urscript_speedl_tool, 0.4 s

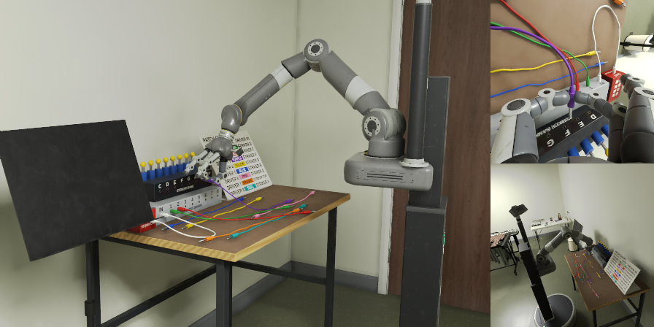R -135 403 2091, -35 87 -35, -53 -49 -69, 5, tips 0 -16 157, 30 94 176, 0 12 160, -30 96 176. Base. Camera 545, 0 16 99, 100 -1 0

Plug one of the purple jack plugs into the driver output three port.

speedl(in_tool([0.004, -0.043, 0.210, -0.23, 0.29, -0.24]), a=5)
rq_move(255)
set_thumb([0.000, 0.000, 0.000])
set_index([0.000, 0.000, 0.000])
set_middle([0.000, 0.000, 0.000])
set_ring([0.000, 0.000, 0.000])
set_base([0.000, 0.000, 0.000])
